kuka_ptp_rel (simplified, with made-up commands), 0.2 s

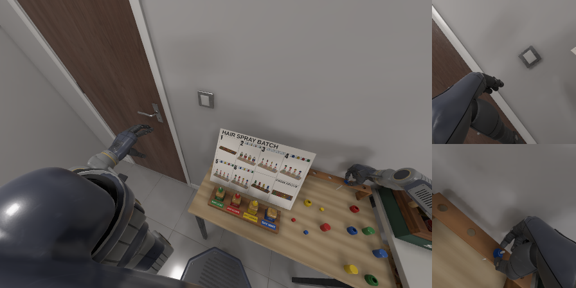R joints 47 76 -106 39 111 -34 -28, 656 -422 106, 0 0 -100, 99 16 0, 9, tips 15 29 124, 15 65 125, 6 43 74, -10 40 66, -21 39 59. L joints 93 6 -16 114 78 -81 -58, 365 452 293, 71 1 -71, -71 -1 -71, 96, tips 15 12 123, 21 -106 124, 4 -106 125, -13 -107 122, -28 -104 102. Torso joints 731. Base. Camera 106 30 731, 62 26 -74, 39 -92 0

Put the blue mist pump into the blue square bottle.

R: PTP_REL {A1 0.06, A2 -0.13, A3 0.00, A4 0.03, A5 -0.07, A6 0.10, A7 -0.04}
R: GRIP(11.2)
